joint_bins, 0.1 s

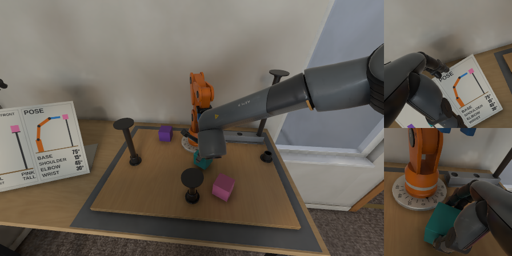R joints 117 43 -120 102 -112 53 -43, 586 -42 68, 21 29 -93, 81 -59 0, 54, tips 17 11 124, 27 81 125, 6 81 124, -13 40 63. L joints 0 101 31 90 97 -83 24, 505 543 364, 4 -17 -99, -96 -26 0, 96, tips 17 13 122, 29 -106 123, 6 -107 125, -13 -40 67. Torso joints 577. Base. Head 1 36. Camera 138 1 529, 81 1 -59, 1 -100 0

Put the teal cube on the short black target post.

128 128 128 128 129 128 127 103 128 128 128 128 128 128 128 128 128 128 128 127 128 128 127 128 128 128 128 255 128 128 128 128 128 128 128 128 128 128 128 128 128 128 128 128 128 128
